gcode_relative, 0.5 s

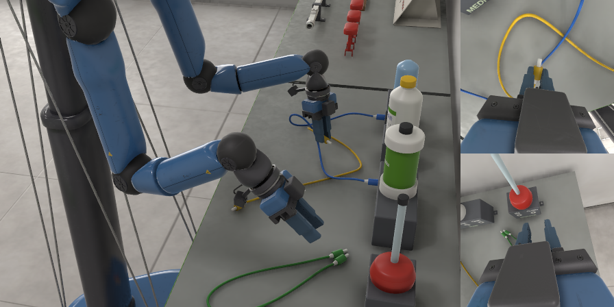R 558 -337 1055, 68 -1 -73, -1 -100 0, 30. L 508 274 883, 16 -12 -98, -60 -80 0, 16. Base. Camera 663 -1331 1909, -22 80 -56, 97 24 -3

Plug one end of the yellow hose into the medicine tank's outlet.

T2 G91 G1 X48.9 Y11.1 Z2.5 A-1.2 B-2.1 C20.1 S0.4
